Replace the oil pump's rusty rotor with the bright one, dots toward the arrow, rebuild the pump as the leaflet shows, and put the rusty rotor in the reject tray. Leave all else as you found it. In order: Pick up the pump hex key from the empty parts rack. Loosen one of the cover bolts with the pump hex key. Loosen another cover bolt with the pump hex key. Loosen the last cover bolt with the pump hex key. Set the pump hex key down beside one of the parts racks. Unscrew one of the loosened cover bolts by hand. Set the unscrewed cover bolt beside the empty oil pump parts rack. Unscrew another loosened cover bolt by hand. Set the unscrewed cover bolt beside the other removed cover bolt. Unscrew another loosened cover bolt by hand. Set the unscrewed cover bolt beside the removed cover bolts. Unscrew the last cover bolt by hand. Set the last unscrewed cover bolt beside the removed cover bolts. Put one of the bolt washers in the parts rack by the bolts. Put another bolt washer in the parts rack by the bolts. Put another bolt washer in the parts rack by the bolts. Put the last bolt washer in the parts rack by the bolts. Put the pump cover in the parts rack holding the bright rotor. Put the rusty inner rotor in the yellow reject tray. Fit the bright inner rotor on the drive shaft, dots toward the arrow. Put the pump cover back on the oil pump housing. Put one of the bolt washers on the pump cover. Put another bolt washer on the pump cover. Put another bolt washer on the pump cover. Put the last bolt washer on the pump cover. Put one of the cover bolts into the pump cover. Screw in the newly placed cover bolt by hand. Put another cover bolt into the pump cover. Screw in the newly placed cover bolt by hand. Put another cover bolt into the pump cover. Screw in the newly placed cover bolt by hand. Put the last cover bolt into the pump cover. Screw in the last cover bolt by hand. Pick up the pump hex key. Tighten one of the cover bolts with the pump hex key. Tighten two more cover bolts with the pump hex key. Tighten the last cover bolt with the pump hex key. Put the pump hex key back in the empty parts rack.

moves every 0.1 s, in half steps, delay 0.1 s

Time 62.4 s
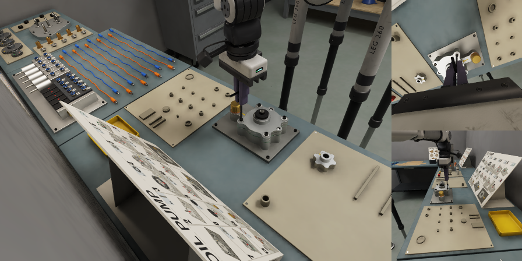C545 R516603375500600499446500584005e493543463

R500504500500482500500
R500504500500482500500
R500504500500484500500
R500504500500484500500
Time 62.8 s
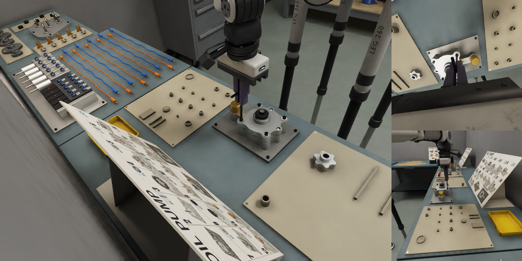C545 R516603375500600499436500577005e493544463

R500502498502484500500
R500504498502484500500
R500504500500484500500
R500504500498484500500
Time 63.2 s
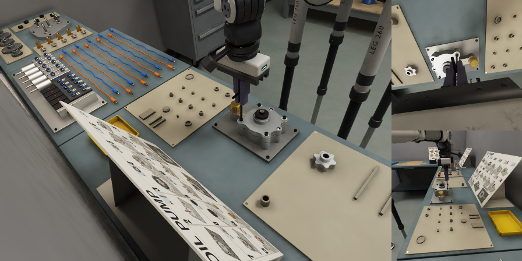C545 R516603375500600500427499569005e493545462

R500504500500484500500
R500504500500482500500
R500504500500482500500
R500504500500484500500
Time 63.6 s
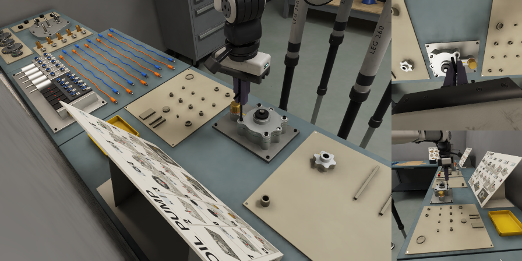C545 R516603375499600500419500559005e492546462

R500504500500484500500
R500504500500484500500
R500504500500484500500
R500504500500484500500
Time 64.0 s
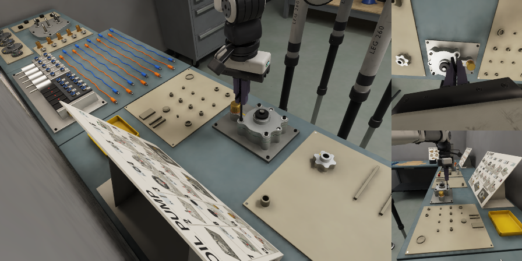C545 R516603375499600500413500549005e492546462

R500504500500484500500
R498504500500482498500
R498504500500482498500
R500504500500484500500
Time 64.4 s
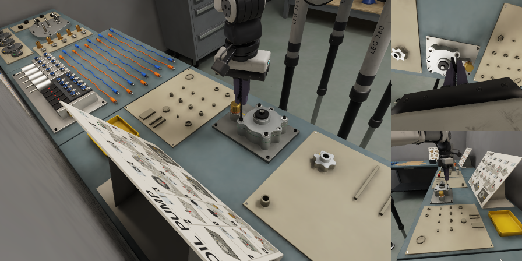C545 R516603375500600499407500538005e492547463

R500504500500484502500
R500504498502484500500
R500502498502484500500
R500504500500484500500
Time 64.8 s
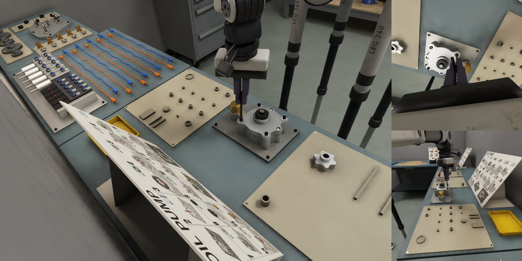C545 R516603375500600500404500527005e492548462

R500504500498484500500
R500504500500484500500
R500502500500482500500
R500502500500486500500
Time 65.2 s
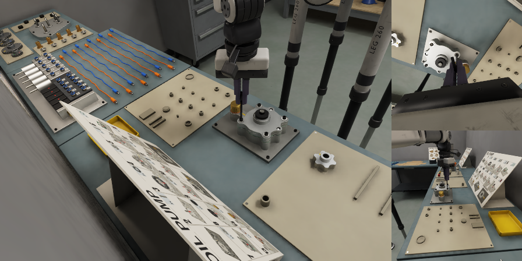C545 R516603375500600500401500515005e492549462

hold
hold
hold
R500504500
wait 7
R500506500
hold
R498504500
hold
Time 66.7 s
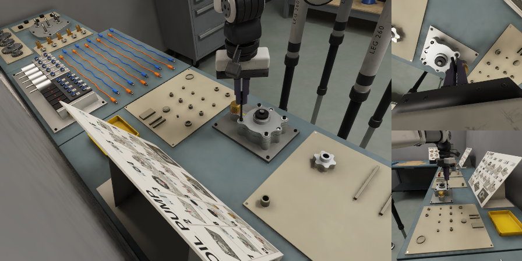C545 R516603375500600500400500509005e492549462

R500506500
hold
R500508500
R500508500500496500500
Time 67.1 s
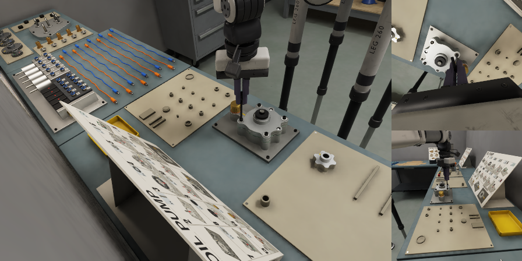C545 R516603375500600500400500509005e492549462

R500508500500476500500
R500508500500454500500
R500508498502446500500
R500508498502444500500
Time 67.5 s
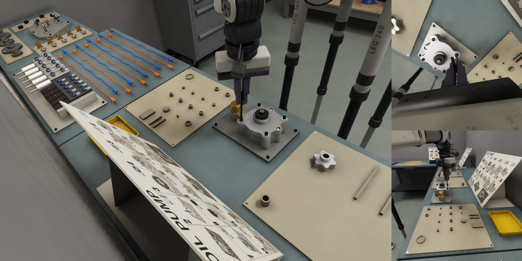C545 R516603375499600499400499491005e492550462

R500508500500442500500
R500508500500442500500
R500508500500442500500
R498508500500442498500
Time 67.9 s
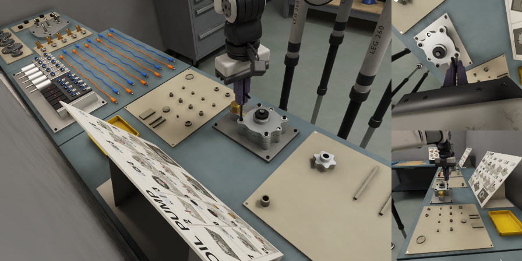C545 R516603375499600500413499451005e491552462

R498508500500442498500
R498508500500444500500
R500508500500444502500
R498508500500442500500
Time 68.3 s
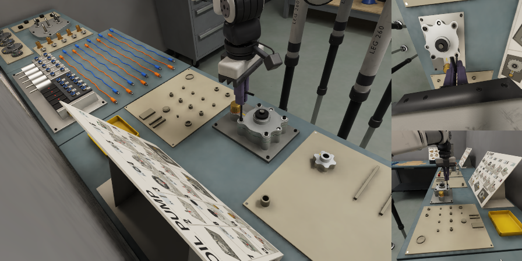C545 R516603375500600500441500419005e491554462

R500508498502442500500
R500508498502442500500
R500508500500442500500
R500508500500442500500
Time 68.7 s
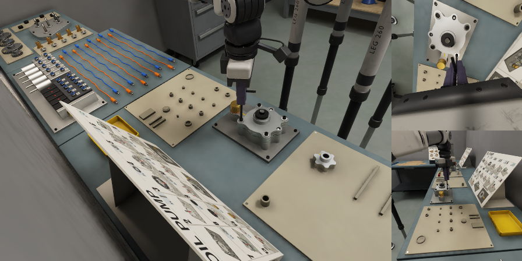C545 R516603375499600500480500402005e491556461

R500508500500444500500
R500508500500444500500
R500508500500442500500
R500508500500442500500
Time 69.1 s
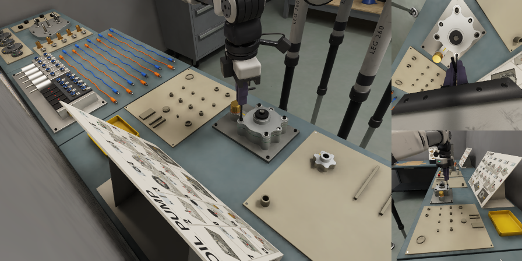C545 R516603375499600500522500402005e491558461

R500508500500442500500
R500508500500442500500
R500508500502442500500
R500508500502442500500
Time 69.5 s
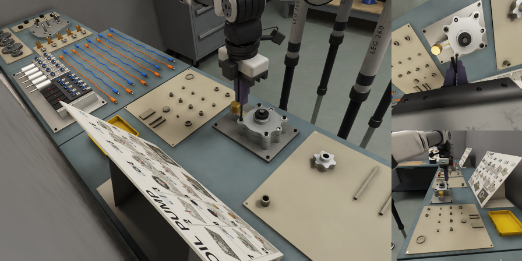C545 R516603375499600499557500418005e490559461

R498508500500444498500
R498508500500444498500
R500508500500442500500
R502506500502446502500
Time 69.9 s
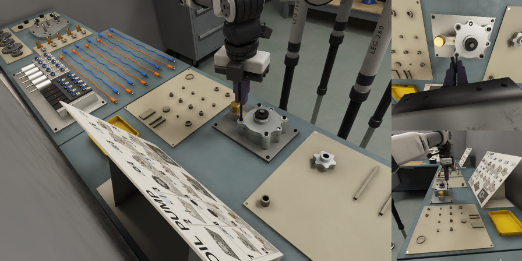C545 R516603375500600499588500453005e490561461

R500500500502470500500
R500498500500496498500
R500498500500506500500
R500498500500508500500
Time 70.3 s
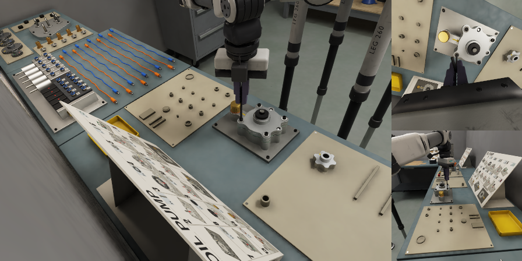C545 R516603375500600500597500474005e490561460

R500496500
hold
R500494500
R500494500
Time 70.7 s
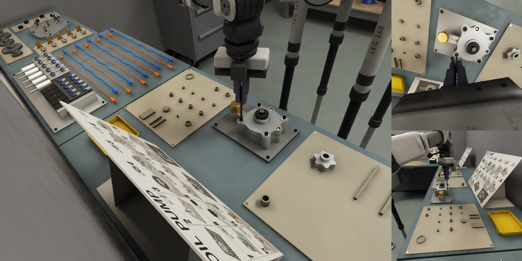C545 R516602375500600500596500471005e490561460

hold
hold
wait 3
Re500488504
hold
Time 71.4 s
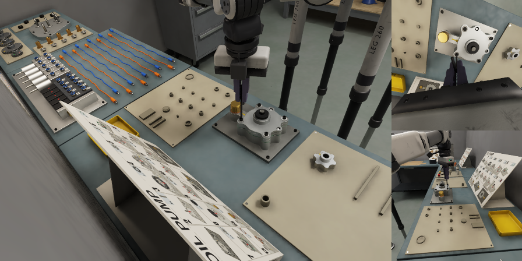C545 R516602375500600500596500471005e490560460

R500500500500518500500e504468508
R500502500500550500500
R500498500500572500500
R500496498500580498500
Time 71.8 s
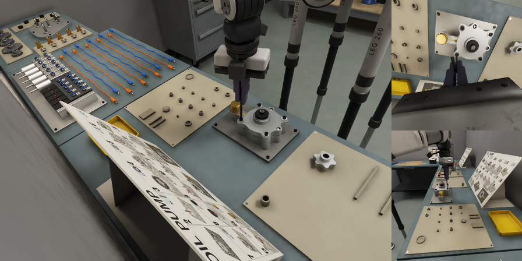C545 R516602375499600500589501455005e491555461

R500500498500580498500
R500502500500580500500
R500502500500580500500
R500500502498580500500
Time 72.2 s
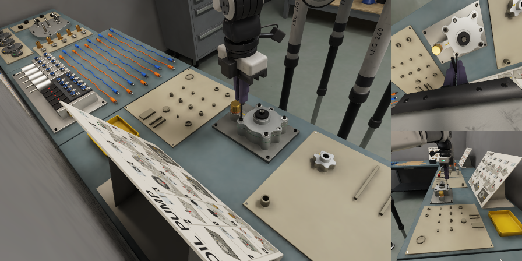C545 R516602375500600500548500412005e492551462

R500500502498580500500
R502500500500580500500
R502500500500580500500
R500500498500580500500
